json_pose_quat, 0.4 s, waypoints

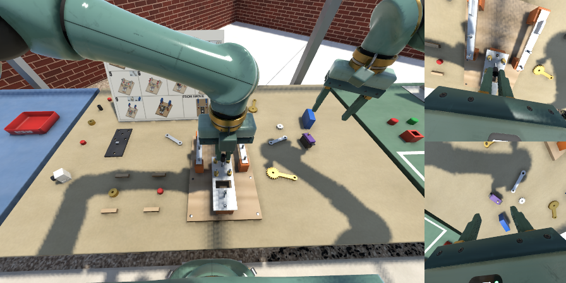R 504 -338 153, 0 0 -100, 50 87 0, 65. L 398 -35 104, -1 0 -100, 1 -100 0, 13. Base. Camera 183 -2 432, 62 -1 -78, -2 -100 0
{"right": {"position": [0.504, -0.338, 0.153], "rotation": [0.000, 0.257, 0.966, -0.001], "gripper": 0.065}, "left": {"position": [0.398, -0.035, 0.104], "rotation": [0.000, -1.000, -0.004, 0.006], "gripper": 0.013}, "base": [0.000, 0.000, 0.000]}

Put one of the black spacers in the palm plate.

{"right": {"position": [0.504, -0.337, 0.153], "rotation": [0.002, 0.260, 0.966, -0.001]}, "left": {"position": [0.398, -0.035, 0.079], "rotation": [-0.002, -1.000, -0.001, 0.002], "gripper": 0.000}}
